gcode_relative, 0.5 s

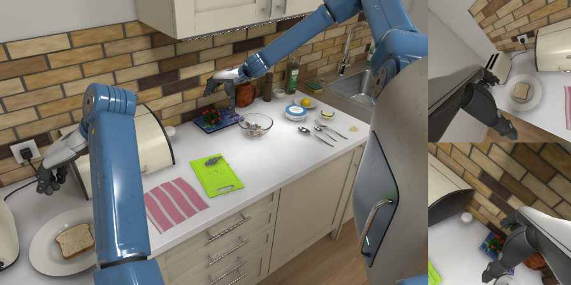R 587 -772 1116, 20 -9 -98, 80 -56 21, 136, tips 21 -16 175, 30 149 177, 6 149 178, -18 150 173, -40 147 146. L 801 -74 1230, 0 0 -100, -100 0 0, 136, tips 21 15 175, 30 -148 177, 6 -149 178, -18 -150 173, -40 -147 146. Camera 370 439 1765, 16 -80 -58, -98 -19 -2

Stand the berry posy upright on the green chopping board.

T1 G91 G1 X-10.9 Y-7.1 Z-30.5 A1.2 B3.3 C-2.8 S136.3
